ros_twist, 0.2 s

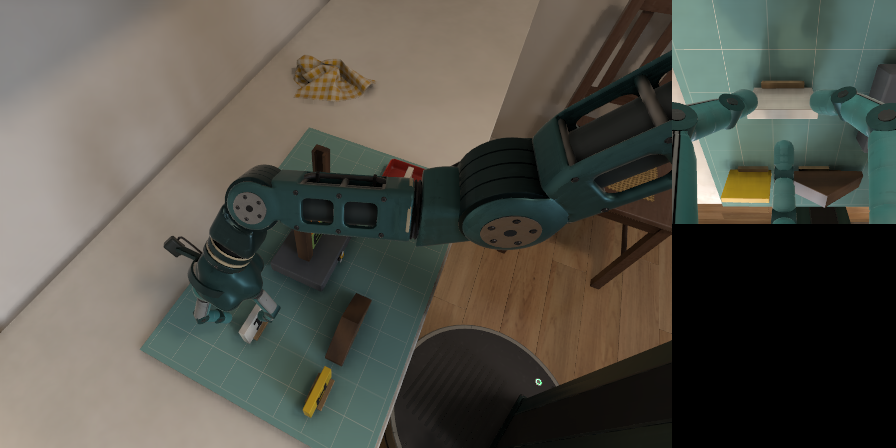R 477 323 87, 0 0 -100, -23 -97 0, 49, tips 0 -33 152, 28 16 152, -28 16 152. Camera 216 394 664, 37 -41 -83, -74 -67 1

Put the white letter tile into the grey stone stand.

twist: {linear: {x: -0.009, y: 0.000, z: -0.050}, angular: {x: 0.00, y: 0.00, z: 0.00}}
gripper: {position: 0.048}
thumb: {thumb_x: 0.000, thumb_y: 0.009, thumb_z: 0.000}
index: {index_x: -0.005, index_y: -0.003, index_z: 0.000}
middle: {middle_x: 0.007, middle_y: -0.005, middle_z: 0.000}
